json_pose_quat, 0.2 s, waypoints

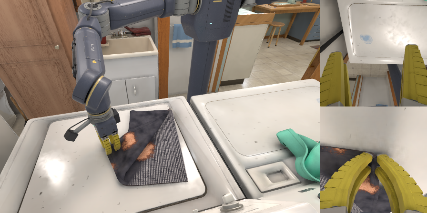R 496 -736 15, 1 0 -100, -99 -17 -1, 6. L 710 174 286, 0 0 -100, -8 -100 0, 110. Camera 901 -733 497, -70 32 -63, 42 91 -1
{"right": {"position": [0.496, -0.736, 0.015], "rotation": [0.003, -0.765, 0.644, -0.001], "gripper": 0.006}, "left": {"position": [0.710, 0.174, 0.286], "rotation": [0.000, 0.999, -0.038, 0.000], "gripper": 0.110}}

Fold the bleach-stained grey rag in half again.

{"right": {"position": [0.494, -0.734, 0.036], "rotation": [-0.009, -0.773, 0.634, -0.002]}}
